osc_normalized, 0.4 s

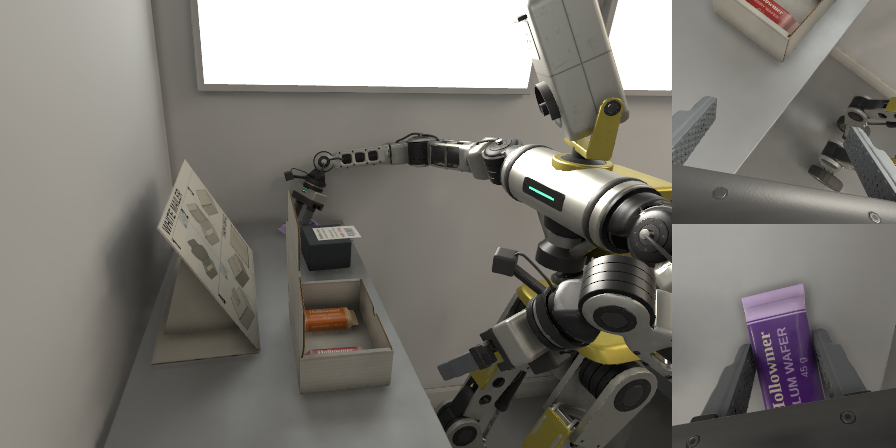R 507 -530 20, 41 16 -90, 36 -93 0, 49. L 374 270 167, 26 -59 -77, -92 -40 0, 110. Base. Camera 677 694 551, -21 -90 -39, -98 22 3

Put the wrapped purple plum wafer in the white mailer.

[0.002, 0.008, 0.313, 0.000, 0.000, 0.000, 0.21, 0.000, 0.000, 0.000, 0.000, 0.000, 0.000, -1.00, 0.000, 0.000, 0.000]
